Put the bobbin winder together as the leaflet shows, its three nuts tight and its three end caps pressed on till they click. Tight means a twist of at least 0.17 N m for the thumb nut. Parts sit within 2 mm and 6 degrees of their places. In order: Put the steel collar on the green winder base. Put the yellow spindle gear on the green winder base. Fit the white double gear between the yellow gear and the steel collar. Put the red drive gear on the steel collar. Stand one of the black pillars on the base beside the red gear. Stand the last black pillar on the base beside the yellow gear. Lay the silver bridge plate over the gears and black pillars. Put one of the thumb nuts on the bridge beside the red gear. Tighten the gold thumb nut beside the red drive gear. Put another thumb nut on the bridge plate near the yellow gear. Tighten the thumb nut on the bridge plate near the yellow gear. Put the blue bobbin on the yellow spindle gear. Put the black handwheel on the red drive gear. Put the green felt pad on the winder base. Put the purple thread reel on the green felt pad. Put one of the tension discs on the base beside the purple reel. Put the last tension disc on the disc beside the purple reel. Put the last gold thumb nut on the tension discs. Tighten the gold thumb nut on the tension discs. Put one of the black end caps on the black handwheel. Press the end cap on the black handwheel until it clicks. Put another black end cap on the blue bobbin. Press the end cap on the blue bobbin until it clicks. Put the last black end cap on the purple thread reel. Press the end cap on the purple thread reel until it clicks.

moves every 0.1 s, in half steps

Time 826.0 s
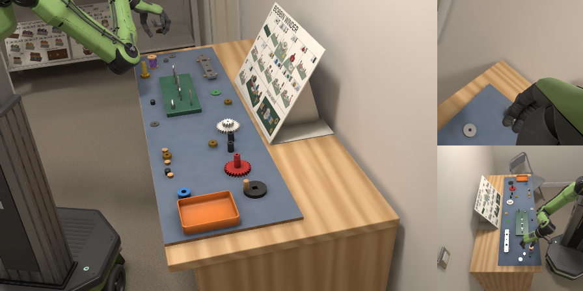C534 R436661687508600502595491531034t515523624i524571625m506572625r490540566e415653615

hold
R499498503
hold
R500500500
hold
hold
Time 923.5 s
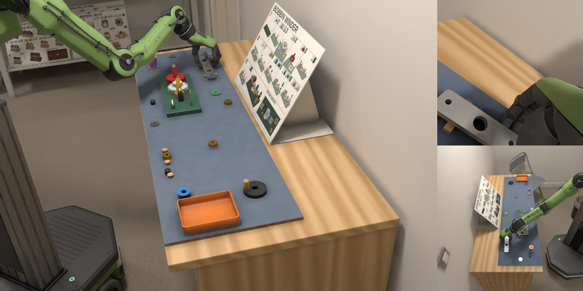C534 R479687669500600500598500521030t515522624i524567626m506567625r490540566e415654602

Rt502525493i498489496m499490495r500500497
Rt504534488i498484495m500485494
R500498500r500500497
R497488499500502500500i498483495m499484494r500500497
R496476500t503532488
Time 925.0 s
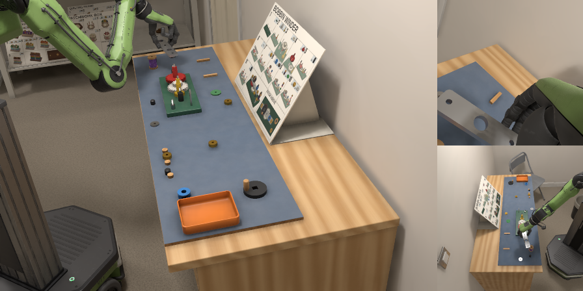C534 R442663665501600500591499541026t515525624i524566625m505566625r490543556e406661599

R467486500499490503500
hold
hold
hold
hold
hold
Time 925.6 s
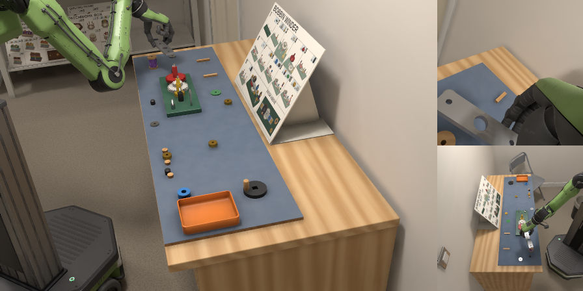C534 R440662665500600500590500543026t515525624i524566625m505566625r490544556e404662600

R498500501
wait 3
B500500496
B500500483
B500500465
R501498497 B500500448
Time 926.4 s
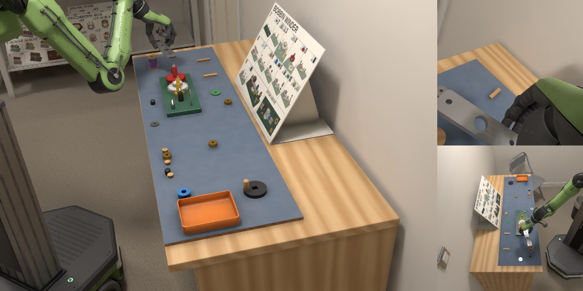C534 R443662660500600500592500539026t515525624i524566625m505566625r490544556e404662596

R500498496 B500500437
B500500434
B500500437
B500500446
B500500460
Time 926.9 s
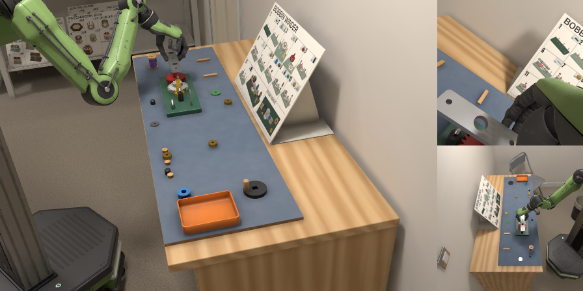C534 R454662629500600500598500517026t515525624i524566625m505566625r490544556e403662576

B500500479
R499500503
hold
R501498502
hold
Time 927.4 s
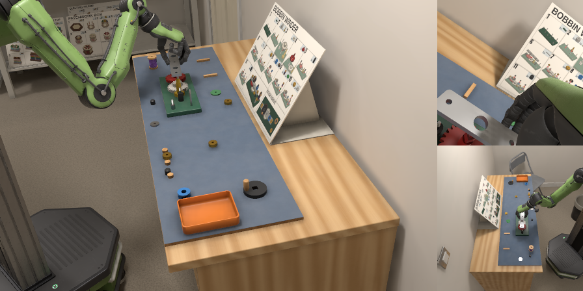C534 R456662625500600500599500514026t515525624i524566625m505566625r490544556e402662573

Rt502532488i497482494m500485494
hold
hold
R498508501499494498500
R497514499497490497500
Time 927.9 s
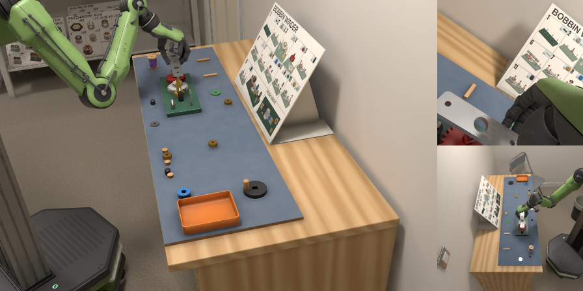C534 R456663625501600499599500515026t513525624i523566625m506566625r490544556e402662573

R499516498498492496500
R500512500
hold
hold
hold
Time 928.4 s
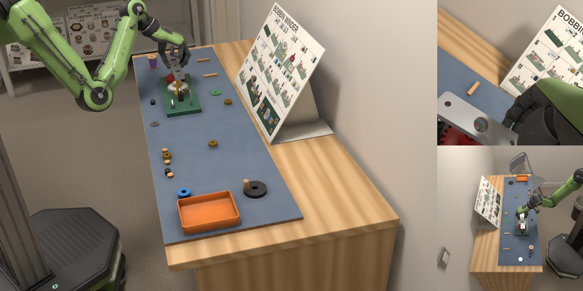C534 R456665624502600499598498519026t513525624i523566625m506566625r490544556e400663571

R500490500501504502500
R501482497502508504500
R502476490501512502500
R503476483500514500500t505532488i498483494m500484493
R505488473500516500500
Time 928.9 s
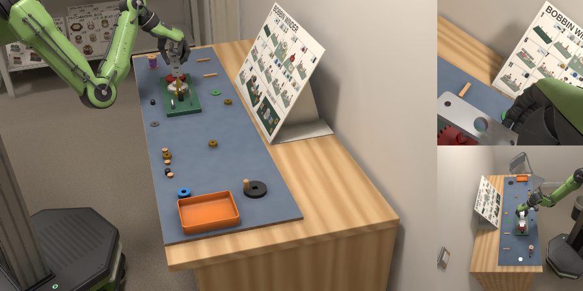C534 R456661622501600500600499510026t513525624i523566625m507566625r490544556e403661572

R505504469500516500500
R503508479500512500500
hold
hold
hold
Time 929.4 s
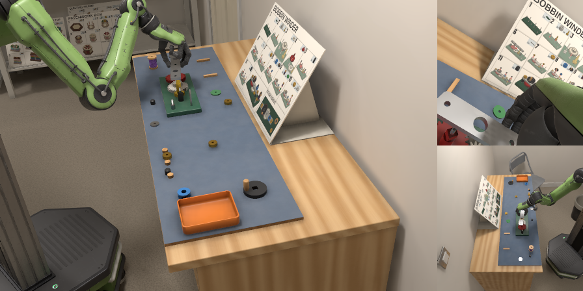C534 R457662618501600500600499503026t513525624i523566625m507566625r490544556e404661568

R500500500 B500500504
B500500513
B500500522
B500500520
hold
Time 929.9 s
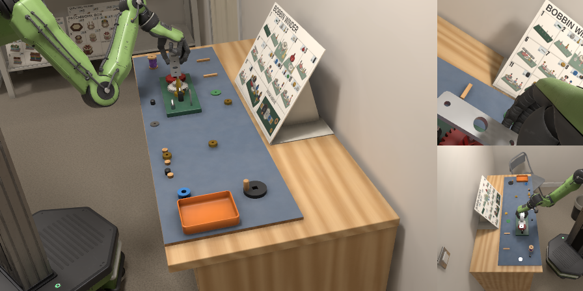C534 R456662626501600500600499508026t513525624i523566625m507566625r490544556e405661572

hold
Rt506532488
hold
hold
R500506500497492497500
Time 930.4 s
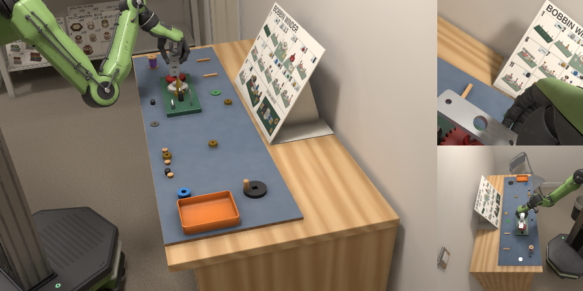C534 R456662625501600499600499508026t515525624i523566625m507566625r490544556e405661572

R500514496494486496500
R500516496497490497500
R499512498499496498500
hold
hold
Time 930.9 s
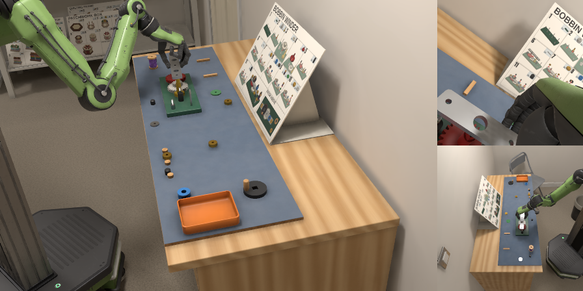C534 R456665624503600497599497514026t515525624i523566625m507566625r490544556e403662569

hold
R500492500503510503500
R501482502507518506500
R498476510504510505500
R495476518501496502500
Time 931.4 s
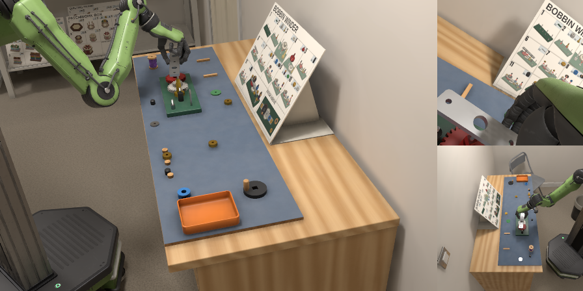C534 R456662626500600500600500507026t515525624i523566625m507566625r490544556e405661572

R493490528500486500500
R492504530500482500500
R494508520500488500500t503533488
hold
R498500501
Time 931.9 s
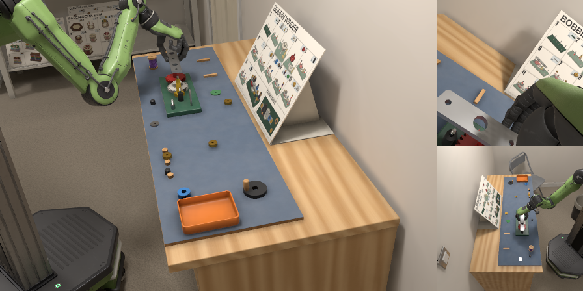C534 R454662631500600500599500517026t515525624i523566625m507566625r490544556e403662577

hold
hold
B500500493
B500500483
B500500479
B500500487
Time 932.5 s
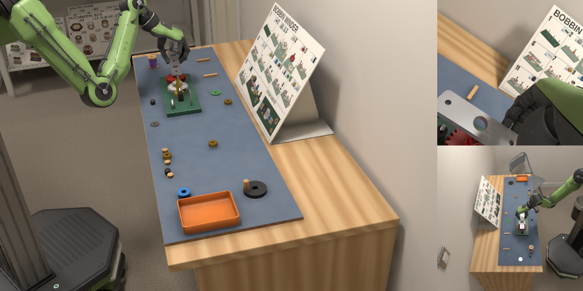C534 R456662625500600500599500513026t515525624i523566625m507566625r490544556e403662573

hold
hold
R499508503497494499500 B500500500
R499514503497490497500
R500516500
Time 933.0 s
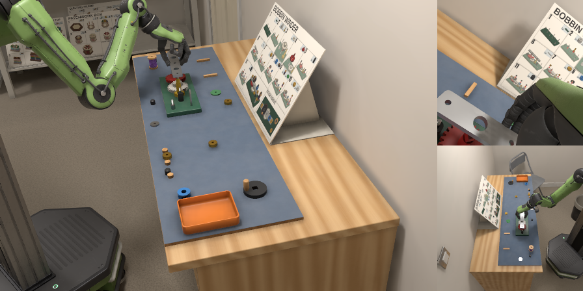C534 R456664625501600499599499516026t515525624i523566625m507566625r490544556e401662572

R500510500
R499504503500498500500
hold
R500500500
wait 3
R497500499
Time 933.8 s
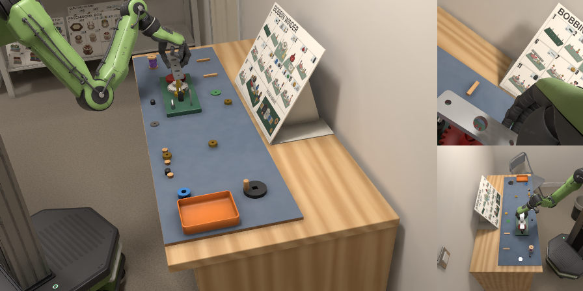C534 R456665625501600498598499518026t515525624i523566625m507566625r490544556e401663571

R499504498
R499508498
R499510498
R500510500
R500510500502502499500
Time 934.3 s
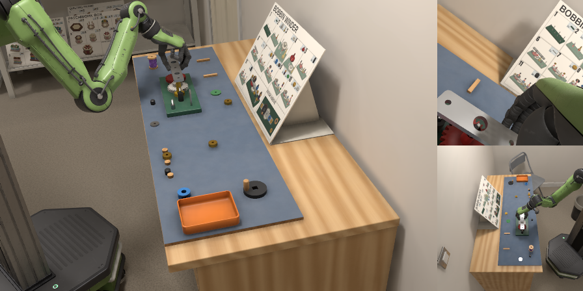C534 R456668624501600499598499518026t515525624i523566625m507566625r490544556e399663570

R500510500
R500510500500500500500
R498510501
R498512501
R498512501
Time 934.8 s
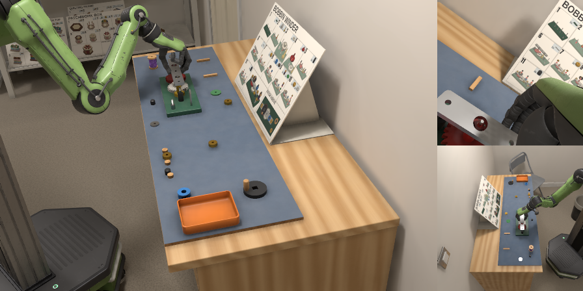C534 R456671624501600499598499517026t515525624i523566625m507566625r490544556e398664569

R500508500
R500502500500500500500
hold
hold
R499502503
R499506503503502501500
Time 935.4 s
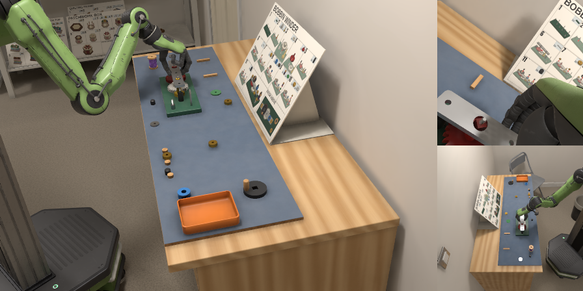C534 R456672624501600500598499517026t515525624i523566625m507566625r490544556e397664568

R500510500
R500506500i498484495
R500504500
R501502502
hold
R498502501
R498504501
hold
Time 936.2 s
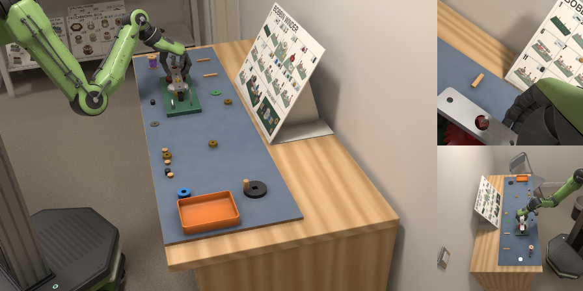C534 R456673624500600501599499516026t514525624i524566625m507566625r490544556e396665568

R499504498
hold
R502504499
R503502501
hold
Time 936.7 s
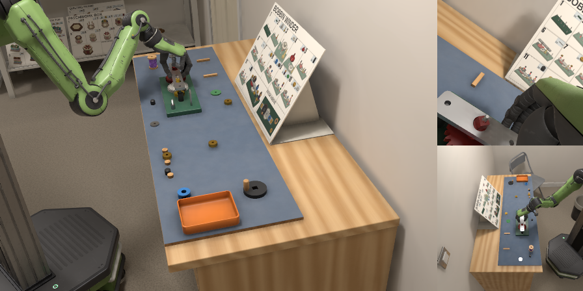C534 R456674624500600500599500516026t514525624i524566626m507566625r490544556e396665567

hold
R499500503
R498504501
R498508501
R500508500
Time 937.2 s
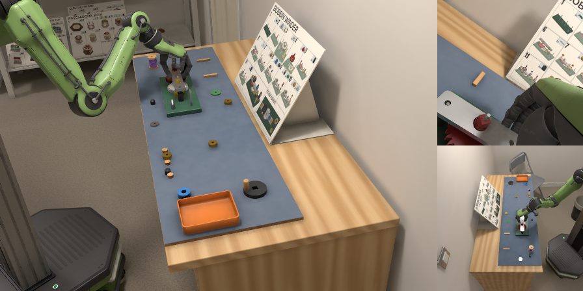C534 R456675624500600501599500517026t514525624i524566626m507566625r490544556e396665567

R501504502500500500500
R501502502
hold
R498500501
hold
R497502499
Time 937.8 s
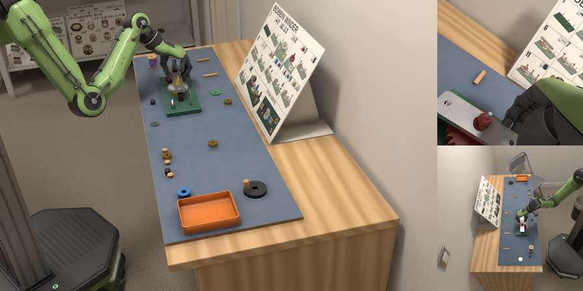C534 R456676624500600501599500517026t514525624i524566626m507566625r490544556e395665567

hold
hold
R502500499
hold
R501502502
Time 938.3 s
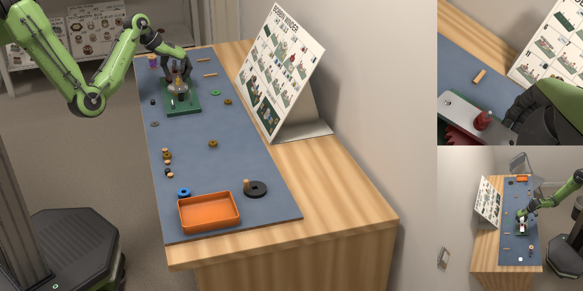C534 R456677624500600501599500517026t514525624i524566626m507566625r490544556e395665567

hold
hold
R498500501
hold
hold
R497500499
